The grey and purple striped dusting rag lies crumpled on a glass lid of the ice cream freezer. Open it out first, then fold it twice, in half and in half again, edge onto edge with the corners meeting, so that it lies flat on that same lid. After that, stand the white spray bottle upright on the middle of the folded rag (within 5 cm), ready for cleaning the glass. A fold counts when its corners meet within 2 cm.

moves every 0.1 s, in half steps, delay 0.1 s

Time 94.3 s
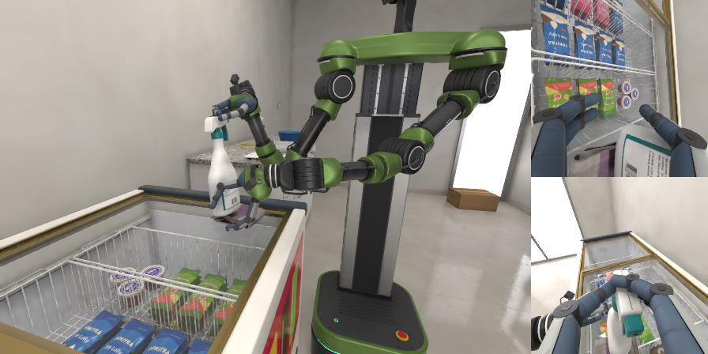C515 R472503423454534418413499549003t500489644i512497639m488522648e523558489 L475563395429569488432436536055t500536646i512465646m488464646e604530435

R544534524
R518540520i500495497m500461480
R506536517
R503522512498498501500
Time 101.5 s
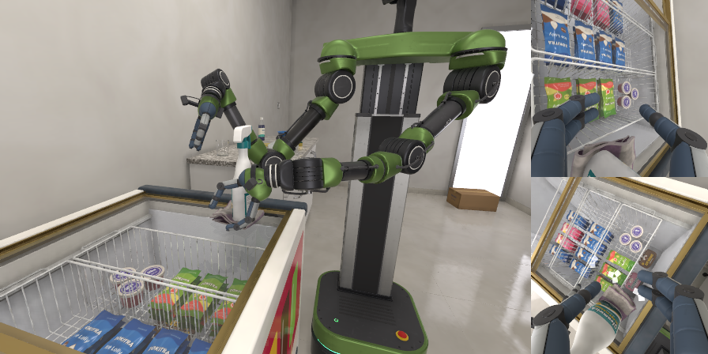C515 R448525438474592471470521593050t500466645i512533646m488533646e507546484 L475563395428569488432436536055t500536646i512465646m488464646e604530435

R493536499512522470500
R492536497512520470500
R492536497512520470500
R492538497512520470500
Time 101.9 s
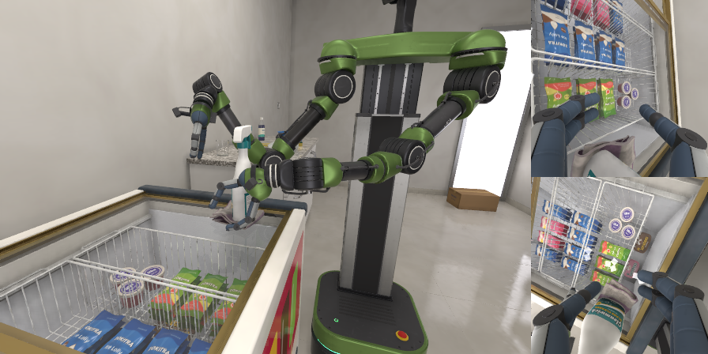C515 R447532437489597480486518597050t500466645i512533646m488533646e505545483 L475563395428569488432436536055t500536646i512465646m488464646e604530435

R493538499512520468500
R493538499513520467500
R496540497512518470500
R502542495513514472500
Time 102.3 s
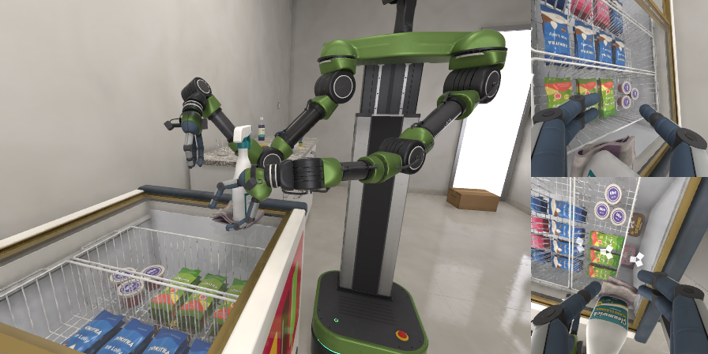C515 R445540437507599488501512599050t500466645i512533646m488533646e504543481 L475563395428569488432436536055t500536646i512465646m488464646e604530435

R506544495512510474500
R509548496510508475500
R520568491510506478500
R532590487509504481500
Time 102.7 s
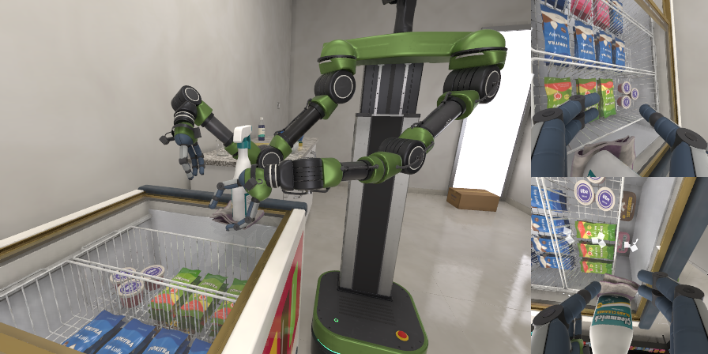C515 R446548436522597494509504600050t500466645i512533646m488533646e504543480 L475563395428569488432436536055t500536646i512465646m488464646e604530435

R535596486509502482500
R533584487508500485500
R526564490509500487500
R519546493507500488500
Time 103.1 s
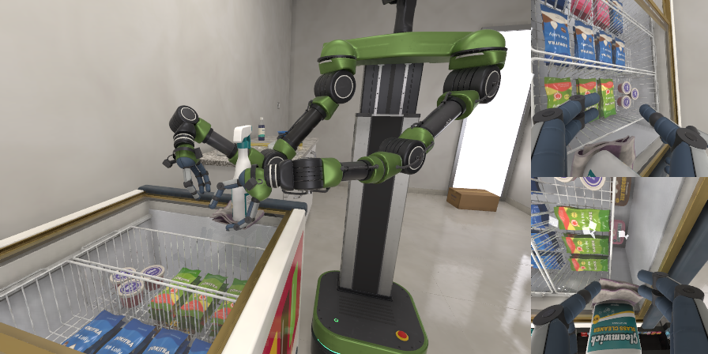C515 R452564434533594499510497599050t500466645i512533646m488533646e509547480 L475563395428569488432436536055t500536646i512465646m488464646e604530435

R512526497
hold
hold
R503498501500500500500
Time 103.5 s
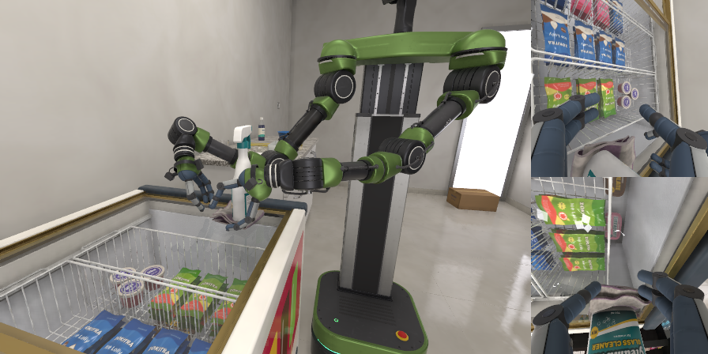C515 R454569433537593502510494599050t500466645i512533646m488533646e510547479 L475563395428569488432436536055t500536646i512465646m488464646e604530435

hold
hold
R512502488503502501500t500495500i500505500m500505500
R524508476504502500500
R534514464507504501500
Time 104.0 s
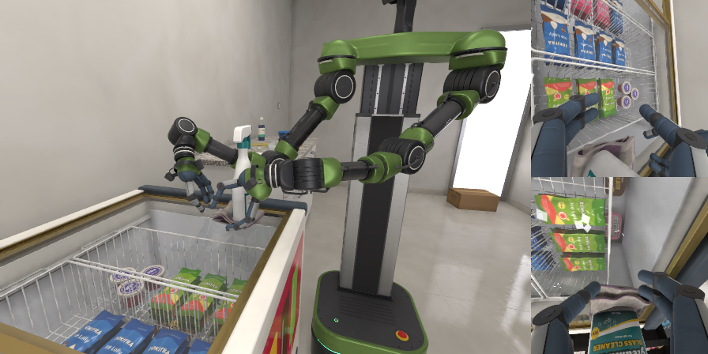C515 R455569431537593503510493599056t500463645i512536646m488536646e511548478 L475563395429569488432436536055t500536646i512465646m488464646e604530435

R538514463507504501500
R539512466505504502500
R540510477505504502500
R533506491
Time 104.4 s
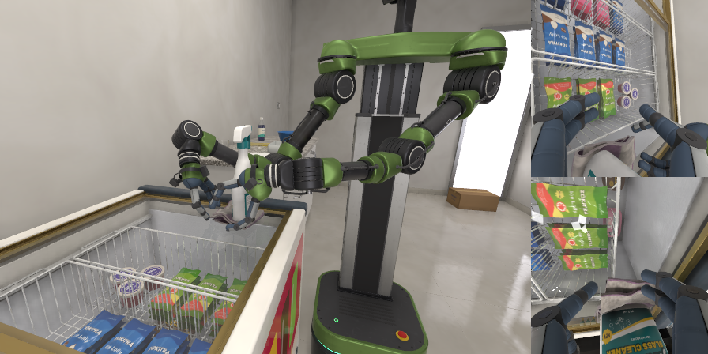C515 R461572425537593506513489599059t500461645i512537646m488537646e515550476 L475563395428569488432436536055t500536646i512465646m488464646e604530435

R527502501
R518500509
R511496515
R507492514
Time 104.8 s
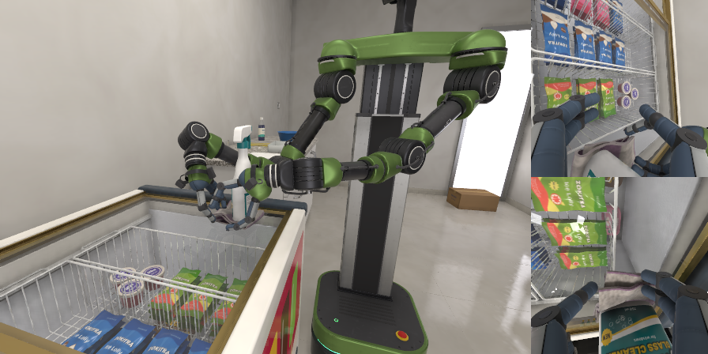C515 R465573426536593506513488598059t500461645i512537646m488537646e518552476 L475563395428569488432436536055t500536646i512465646m488464646e604530435

R505488515
R506486513
R508482512
R510480511
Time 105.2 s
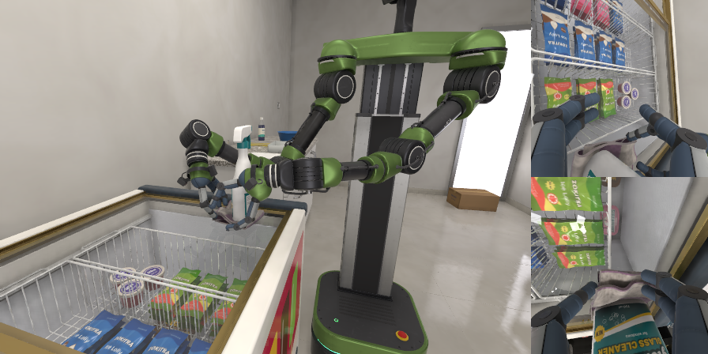C515 R465571428536593506513488598059t500461645i512537646m488537646e518553477 L475563395428569488432436536055t500536646i512465646m488464646e604530435

R510480513
R511480515
R511482515
R510488511
